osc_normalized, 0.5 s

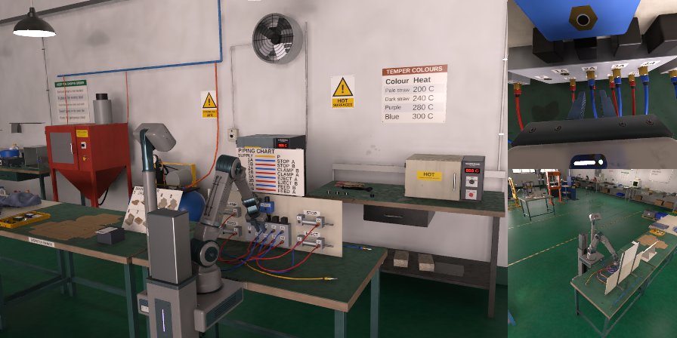R 607 21 940, 50 0 -87, 0 -100 0, 26. Base. Camera -1316 -1062 1625, 85 50 -16, 50 -87 -3

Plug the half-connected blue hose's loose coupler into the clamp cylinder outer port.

[-0.213, 0.188, 0.448, -0.004, -0.002, 0.100, 0.43, 0.000, 0.000, 0.000]
